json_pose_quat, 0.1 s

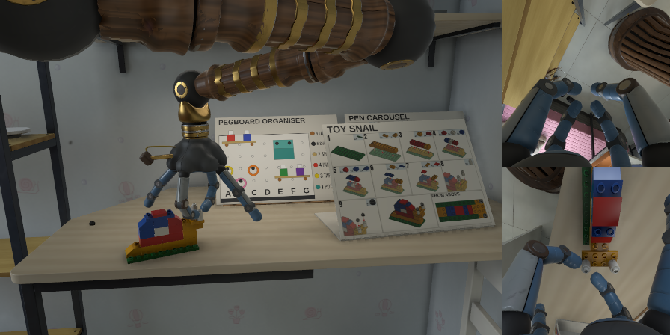R 530 -234 83, 0 0 -100, 98 -20 0, 28, tips 0 -24 163, 142 0 160, 0 24 163, -139 0 163. L 386 428 295, 0 0 -100, 0 -100 0, 30, tips 0 25 178, 25 0 178, 0 -25 178, -25 0 178. Camera -227 -487 374, 96 17 -23, 17 -99 -2
{"right": {"position": [0.530, -0.234, 0.083], "rotation": [0.001, 0.774, 0.633, -0.002], "gripper": 0.028, "thumb": [0.000, -0.024, 0.163], "index": [0.142, 0.000, 0.160], "middle": [0.000, 0.024, 0.163], "ring": [-0.139, 0.000, 0.163]}, "left": {"position": [0.386, 0.428, 0.295], "rotation": [0.002, -1.000, 0.002, -0.001], "gripper": 0.030, "thumb": [0.000, 0.025, 0.178], "index": [0.025, 0.000, 0.178], "middle": [0.000, -0.025, 0.178], "ring": [-0.025, 0.000, 0.178]}}

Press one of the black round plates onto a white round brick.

{"right": {"position": [0.531, -0.231, 0.098], "rotation": [0.001, 0.776, 0.631, -0.002], "thumb": [0.000, -0.023, 0.163], "index": [0.144, 0.000, 0.158], "ring": [-0.145, 0.000, 0.158]}, "left": {"ring": [-0.025, 0.000, 0.179]}}
